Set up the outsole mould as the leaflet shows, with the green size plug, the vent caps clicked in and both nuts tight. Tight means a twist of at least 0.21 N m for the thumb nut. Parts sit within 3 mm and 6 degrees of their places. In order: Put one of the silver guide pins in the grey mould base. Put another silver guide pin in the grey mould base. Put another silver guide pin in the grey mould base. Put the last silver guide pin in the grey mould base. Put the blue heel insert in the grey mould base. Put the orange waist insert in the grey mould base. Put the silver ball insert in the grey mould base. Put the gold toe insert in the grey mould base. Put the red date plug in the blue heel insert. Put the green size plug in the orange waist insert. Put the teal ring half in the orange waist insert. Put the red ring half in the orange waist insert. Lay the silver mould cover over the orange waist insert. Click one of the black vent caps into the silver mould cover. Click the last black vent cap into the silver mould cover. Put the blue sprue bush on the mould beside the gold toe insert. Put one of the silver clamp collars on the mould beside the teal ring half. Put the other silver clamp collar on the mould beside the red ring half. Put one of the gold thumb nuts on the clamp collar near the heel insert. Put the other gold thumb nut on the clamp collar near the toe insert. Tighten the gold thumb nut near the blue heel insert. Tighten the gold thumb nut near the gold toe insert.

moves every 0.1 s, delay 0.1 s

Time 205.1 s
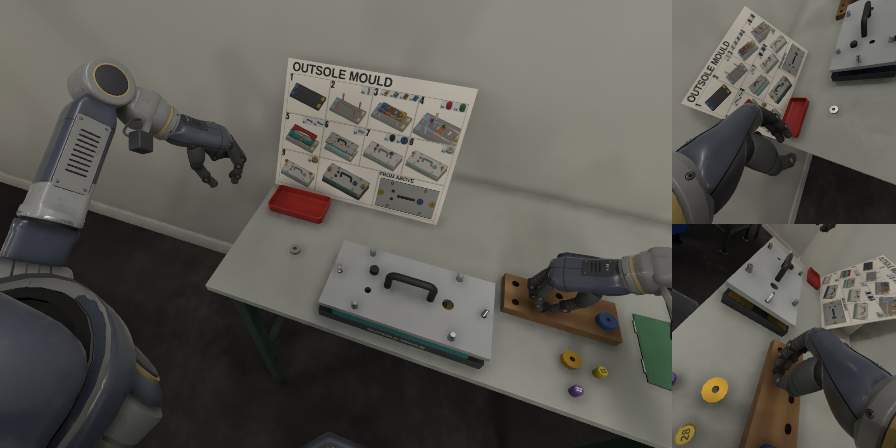C550 R603640321497600501410496544010t515533625i524557626m506559625r490541558l478541552e632581236 L449611370500600500410500456024t515473625i523434625m507434625r490460566l479461559e407594296

R488474500e504485501
R479466501e504483502
R469464502e503482506
R461467502e502483509
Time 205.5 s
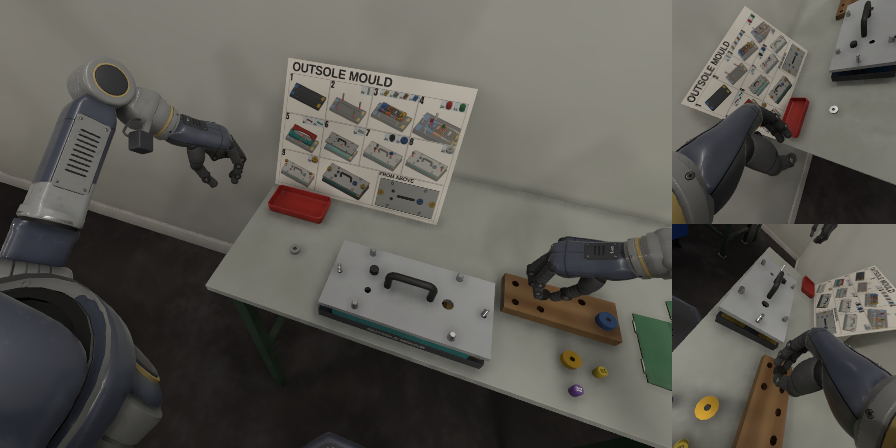C550 R596628321497600501410497544010t515533625i524557626m506559625r490542557l478541552e634574236 L449611370500600500410500456024t515473625i523434625m507434625r490460566l479461559e407594296

R457471502e500485514
R455475502e499486516
R453479502e498485519
R452482502e496485523
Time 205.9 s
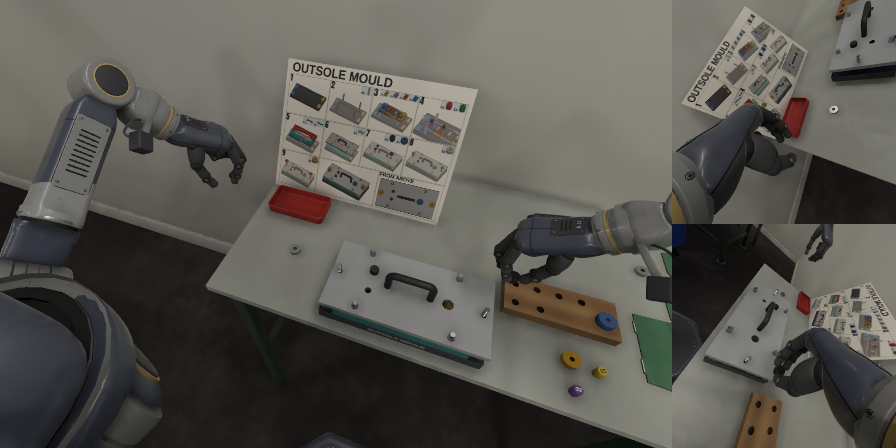C550 R577616322497600501410497544010t515533625i524557626m506559625r490542557l478541552e634567241 L449611370500600500410500456024t515473625i523434625m507434625r490460566l479461559e407594296

R451484502e494488525
R451487502e491487529
R450492501e490487530
R449497501e486491533
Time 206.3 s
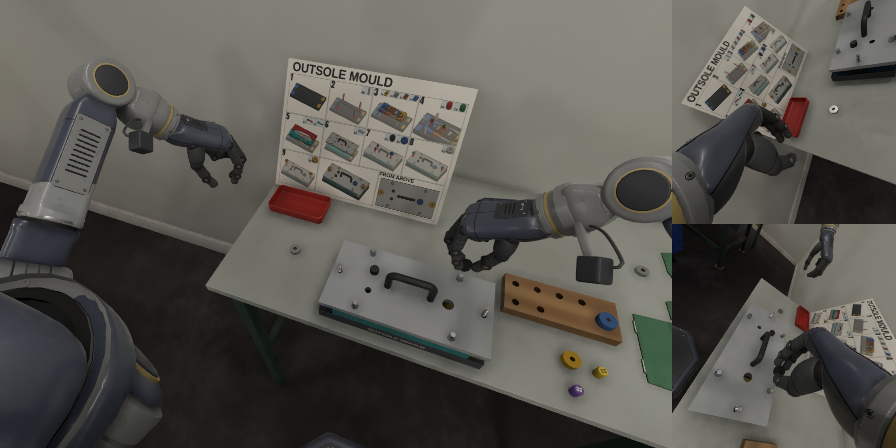C550 R555610323497600501410497544010t515533625i524557626m506559625r490542557l478541552e631560252 L449610370500600500410500456024t515473625i523434625m507434625r490460566l479461559e407594296

R450502502e483491534
R451508502e481494534
R454516502e479501533
R460525502e477506531
